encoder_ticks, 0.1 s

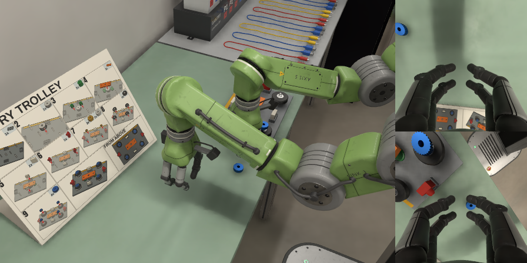R joints -31 -8 41 73 129 135 19, 428 8 64, 0 -1 -100, -77 63 -1, 20, tips 18 -18 146, 18 18 147, -18 18 147, -18 -18 146. L joints -1 7 23 83 121 147 30, 512 191 85, 0 -1 -100, 3 100 -1, 20, tips 19 18 147, 18 -18 146, -18 -18 147, -18 18 147. Torso joints 816. Base. Camera 235 685 785, 31 -65 -69, -90 -44 0
1696,1958,2516,2879,3514,3588,2269,20,18,-18,146,18,18,147,-18,18,147,-18,-18,146,2038,2126,2304,2989,3427,3717,2391,20,19,18,147,18,-18,146,-18,-18,147,-18,18,147,816,0,0,2048

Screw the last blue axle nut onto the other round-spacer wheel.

1656,1988,2484,2870,3535,3566,2328,20,18,-18,146,18,17,147,-18,18,147,-18,-17,146,2047,2133,2293,2991,3435,3704,2424,20,19,18,146,18,-18,146,-18,-18,147,-18,18,147,816,0,0,2048
